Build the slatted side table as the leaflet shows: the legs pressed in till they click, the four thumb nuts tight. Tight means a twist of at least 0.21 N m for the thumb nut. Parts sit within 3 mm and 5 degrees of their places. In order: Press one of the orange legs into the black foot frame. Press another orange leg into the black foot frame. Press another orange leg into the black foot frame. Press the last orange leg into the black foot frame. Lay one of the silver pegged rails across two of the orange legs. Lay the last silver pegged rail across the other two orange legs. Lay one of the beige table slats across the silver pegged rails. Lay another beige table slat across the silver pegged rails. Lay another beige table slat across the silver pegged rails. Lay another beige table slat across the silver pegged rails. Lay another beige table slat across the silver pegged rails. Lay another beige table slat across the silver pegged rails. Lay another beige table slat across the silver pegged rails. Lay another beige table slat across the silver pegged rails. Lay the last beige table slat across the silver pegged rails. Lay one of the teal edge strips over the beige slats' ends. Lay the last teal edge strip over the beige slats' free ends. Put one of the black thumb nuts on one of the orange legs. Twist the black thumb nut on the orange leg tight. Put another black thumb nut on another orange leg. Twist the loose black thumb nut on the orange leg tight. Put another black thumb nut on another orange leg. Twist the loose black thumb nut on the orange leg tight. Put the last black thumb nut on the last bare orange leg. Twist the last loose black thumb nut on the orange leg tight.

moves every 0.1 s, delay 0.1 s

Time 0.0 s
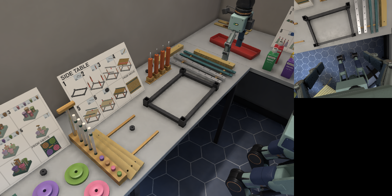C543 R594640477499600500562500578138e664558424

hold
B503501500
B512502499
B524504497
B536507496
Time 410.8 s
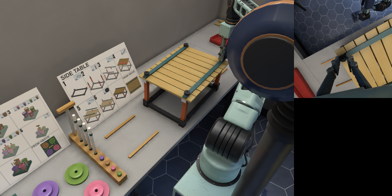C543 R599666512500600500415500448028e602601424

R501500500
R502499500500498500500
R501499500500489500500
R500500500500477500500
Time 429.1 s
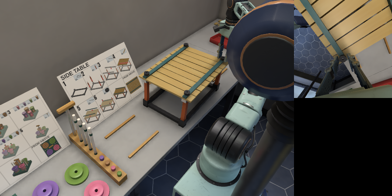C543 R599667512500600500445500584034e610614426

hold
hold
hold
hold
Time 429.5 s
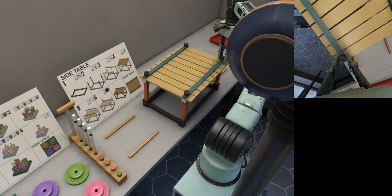C543 R599667512500600500445500584026e610614426

hold
hold
R500500501500511500500
R500500501500524500500
R499500501500538500500e499499499
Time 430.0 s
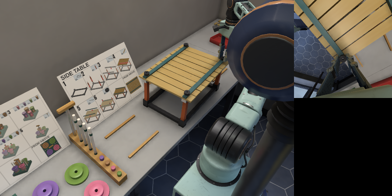C543 R599667512500600500456500590025e610613426

R499500500500547500500
R499500500501553501500e501497499
R499500500501553500500
R499500500500553500500e499497499
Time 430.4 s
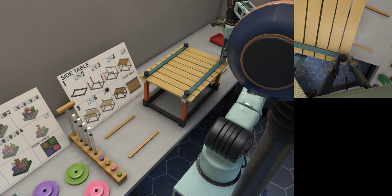C543 R599667512501600500534500594025e609612425

R499500500500553501500
R499500500501553501500
R499500500501553500500e500496498
R499500500500554500500
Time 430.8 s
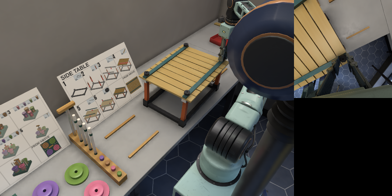C543 R599667512500600500591500541025e609610425

R499500500500553500500
R499500500500552500500e498495498
R499500500500553500500
R499501500500553500500e498496498
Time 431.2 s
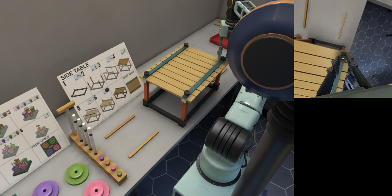C543 R599667512500600500596500473025e608608425

R499501500501553500500
R499501500500552500500e498495497
R499501500500553500500
R499501500500553500500e498496499
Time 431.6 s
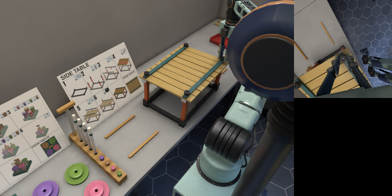C543 R600667512500600500538500408025e606605424

R499501500500552500500
R499501500500547500500
R499501500500541500500
R499501500500535500500e499498499
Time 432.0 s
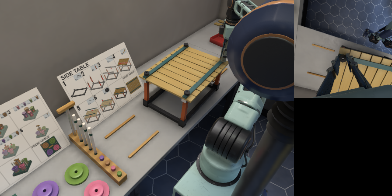C543 R600667512500600500470500405025e605603424

R499501500500530500500
R499501500500524500500
R499501500500520500500
R499501500500513501500
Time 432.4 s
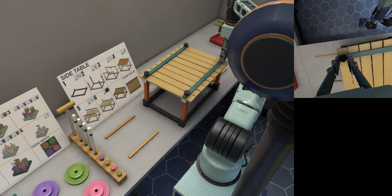C543 R599667512501600500440501420025e604602424

R499501500500507501500
R499501500500504500500
R499501500500504500500
R499501500500504500500
